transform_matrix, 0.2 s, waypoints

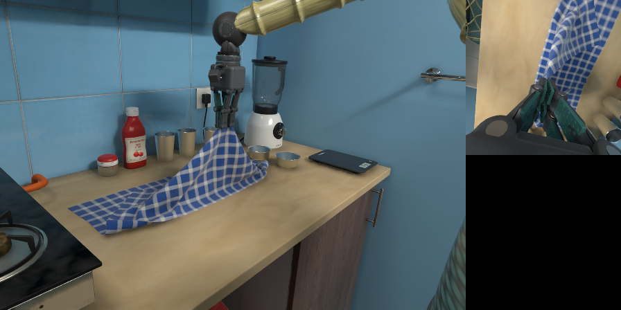R 769 -243 1039, 1 0 -100, 100 -1 1, 2. Camera 177 389 1233, 63 -71 -32, -74 -67 5
matrix: 0.008 1.000 0.011 0.769 1.000 -0.008 0.002 -0.243 0.002 0.011 -1.000 1.039; gripper: 0.002

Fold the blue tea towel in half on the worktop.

matrix: 0.008 1.000 -0.001 0.677 1.000 -0.008 0.002 -0.246 0.002 -0.001 -1.000 1.009; gripper: 0.000
